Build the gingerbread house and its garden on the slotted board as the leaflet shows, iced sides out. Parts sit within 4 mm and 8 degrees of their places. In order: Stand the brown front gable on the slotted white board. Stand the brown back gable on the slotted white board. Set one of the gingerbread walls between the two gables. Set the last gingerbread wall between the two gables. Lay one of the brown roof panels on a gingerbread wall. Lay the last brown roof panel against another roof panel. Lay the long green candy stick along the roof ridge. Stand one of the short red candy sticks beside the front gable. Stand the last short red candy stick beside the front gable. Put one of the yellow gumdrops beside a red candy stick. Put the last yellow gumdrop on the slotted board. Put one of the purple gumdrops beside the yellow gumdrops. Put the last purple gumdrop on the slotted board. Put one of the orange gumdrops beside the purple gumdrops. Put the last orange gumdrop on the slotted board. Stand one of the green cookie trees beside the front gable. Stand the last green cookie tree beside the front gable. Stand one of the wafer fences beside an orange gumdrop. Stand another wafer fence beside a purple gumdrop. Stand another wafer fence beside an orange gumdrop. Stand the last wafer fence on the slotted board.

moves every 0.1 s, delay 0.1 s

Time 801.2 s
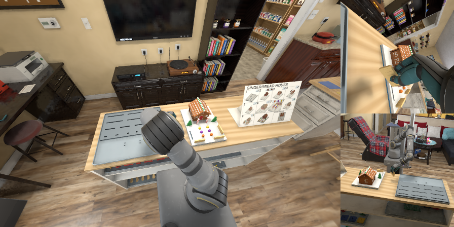C549 R505652363538592492567479571002t513532604i520547605m505547605e495563289

R553513481501542491500
R554517480500536492500
R553519480499530494500
R546518482499520496500
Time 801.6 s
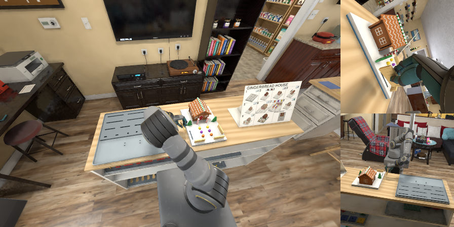C549 R522656356539589476589471536002t513532604i520546605m505547605e492569296

R537515485
R524510491
R513505495
hold
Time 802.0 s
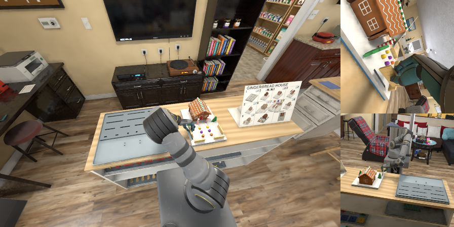C549 R533660352538588470592468524002t513532604i520546605m505547605e492572301

hold
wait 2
R501502500
R501504500500500499500
R502506500
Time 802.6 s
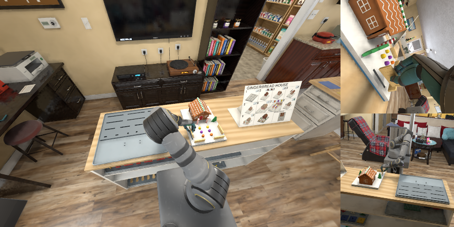C549 R533661352538588470592468524002t513532604i520546605m505547605e492572301

R502507501
R502508501501500499500
R501509500
R499507499
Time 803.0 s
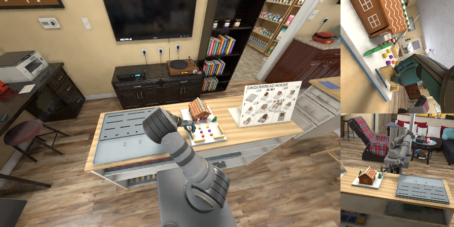C549 R534663352539587470592467524002t513532604i520546605m505547605e491574302

R498505498
R497503498
R498502498499500502500
R502500500499501510500t500513495
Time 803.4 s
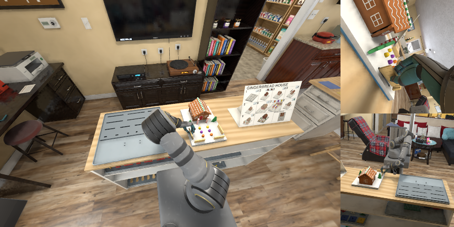C549 R533665351539587471591467523002t513532604i520546605m505547605e490575302

R507500502498502519500
R509500505499503523500
R509500507499503522500
R507500506502502516500
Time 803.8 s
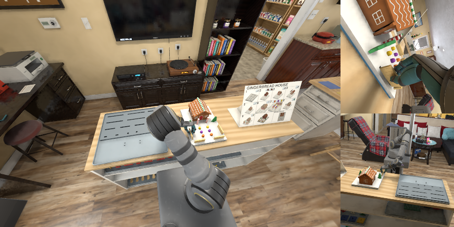C549 R534666351525592469596481522002t512532604i520547605m505546605e496570303

R505501502505501511500
R504502499507500508500
R503502497508500506500
R502503497506500504500
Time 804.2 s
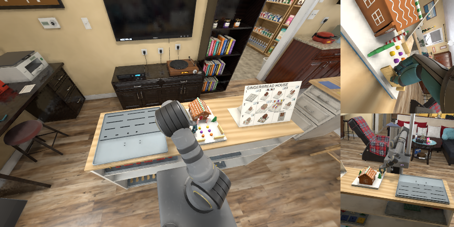C549 R535666352510595472598495520002t512532604i520546605m505546605e501566303

R502504498
hold
R501502500501500500500
hold
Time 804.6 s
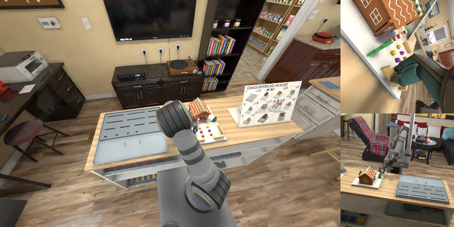C549 R535667352507597477598497520002t512532604i520546605m505546605e502564301

hold
hold
R501500500
R501502500500501500500
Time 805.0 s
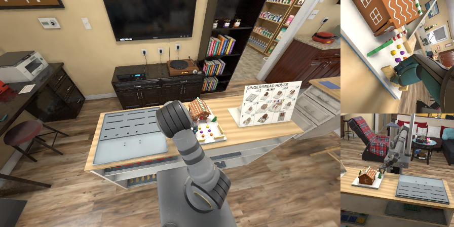C549 R535668352507597477598497520002t512532604i520546605m505546605e502564301

R501503500
R501503500t501510497i499495498m500495498
R501501500500501501500t500503499i500498499m500498499
Rt500499500i500501500m500501500
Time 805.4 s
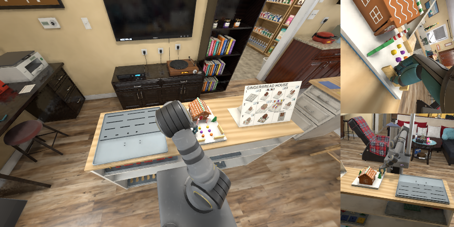C549 R535668352507597477598497519003t512531605i520546605m505546605e501565302

R500499500t500499500i500502500
R500497500t500499500i500502500m500502500
R500489501t500498500i500503500m500503500
R500481501t500495500i500506500m500506500
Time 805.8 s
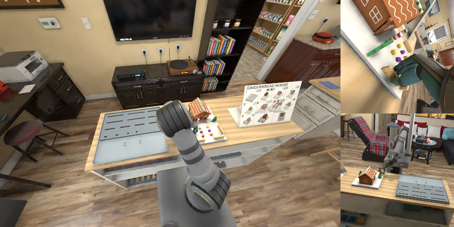C549 R535668351506597477598498518007t512529605i520549605m505548605e502565302

R500476501t500493500i500507500m500507500
R500476500t501495500
R501483500
hold
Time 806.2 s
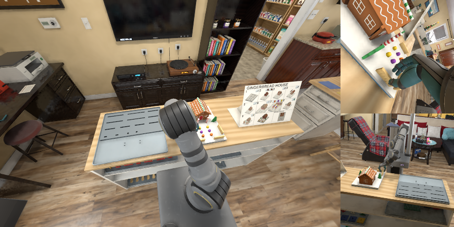C549 R535660352506597478598498518020t512523605i520556605m505556605e505560298

hold
hold
hold
R500487500
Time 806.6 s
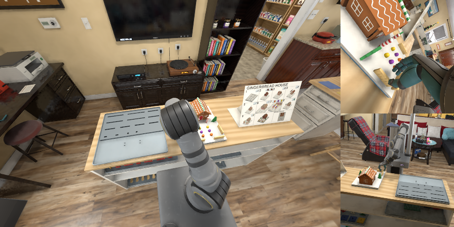C549 R535659352506597477598498518021t513523605i520556605m505556605e505560297

R500474499
R502456492
R504445483t500498500i500502500m500502500
R507443469t500492500i500507500m500508500
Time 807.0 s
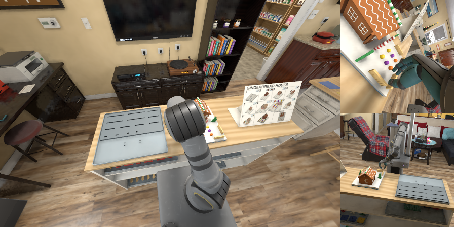C549 R535651350506597478598498519021t513523605i520556605m505556605e508557294

R508448458t500487500i500513500m500513500
R508460458t500486500i500514500m500513500
R508472465i500509500m500509500
R505483478499500499500
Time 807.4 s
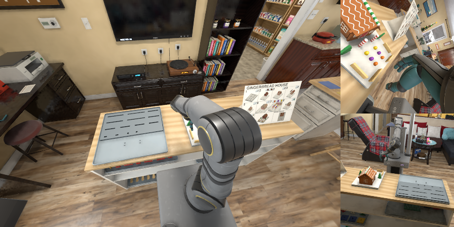C549 R537635339506597478598498519047t513510605i520570605m505569605e525547279

hold
hold
R501499499
hold
hold
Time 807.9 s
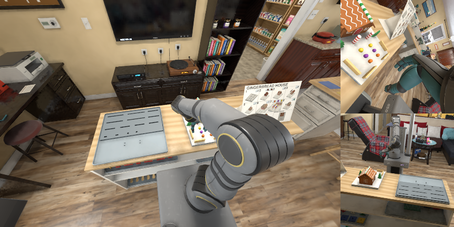C549 R538632335507597478598497519053t513507605i520572605m505572605e534546274

hold
hold
hold
R499500500
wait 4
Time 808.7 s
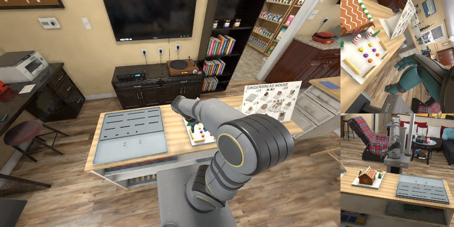C549 R538632334507597477598497519053t513507605i520572605m505572605e534546274

hold
R501500501
hold
hold
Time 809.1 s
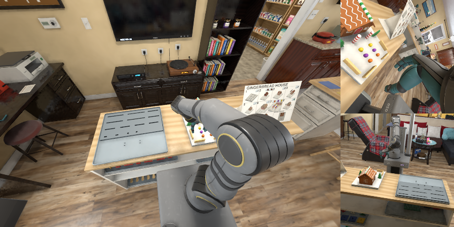C549 R538632334507597477598497519053t513507605i520572605m505572605e534546274

hold
hold
hold
hold
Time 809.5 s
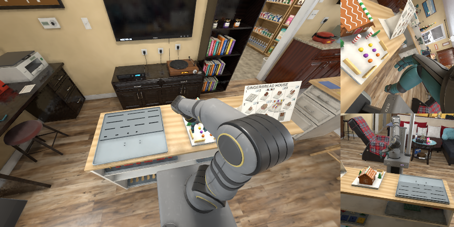C549 R538632334507597477598497519053t513507605i520572605m505572605e534546274

done
